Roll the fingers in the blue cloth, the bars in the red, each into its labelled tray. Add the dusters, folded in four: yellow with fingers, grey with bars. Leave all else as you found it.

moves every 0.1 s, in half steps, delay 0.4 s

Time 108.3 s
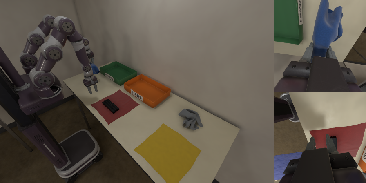C539 R407665457499600501572500569038e398539447 L380650546500600500428500431047e340545514

B508494500
B508494501
B509494501
B509494500
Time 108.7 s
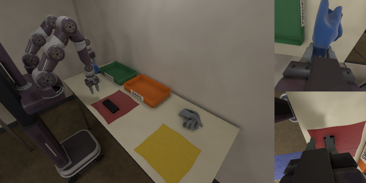C539 R411665457499600501572500569038e401540447 L383651547500600500428500431047e343545515

B508494500
B507494500
B507494500
B507495500
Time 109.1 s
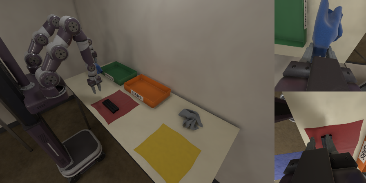C539 R415665458499600501572500569038e407539448 L388651547500600500428500431047e348545515

B506496500
B505497500
B503497500
hold
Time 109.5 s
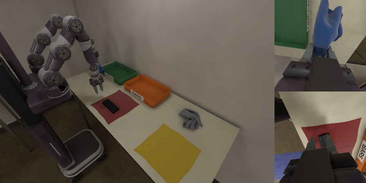C539 R419665458499600501572500569038e410539449 L392650548500600500428500431047e352545516

B501499500
hold
B502499500
B503498500
